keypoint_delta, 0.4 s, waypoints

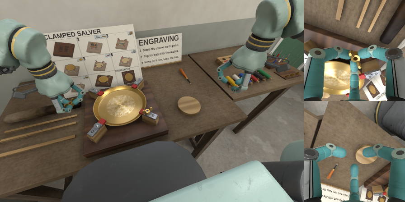R 304 320 357, 0 100 0, -94 0 -35, 36, tips 0 -26 132, 23 13 133, -22 13 132. L -302 367 296, 0 100 1, -93 0 38, 13, tips 0 16 132, 12 -7 132, -12 -7 133. Base. Head -17 49. Camera 1283, 0 75 66, 100 0 0

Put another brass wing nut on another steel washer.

R500500500505500502496500498t500500500i500500500m500500500 L555500597511501496489501513t500493497i494504495m508508493 B500500500 E501500
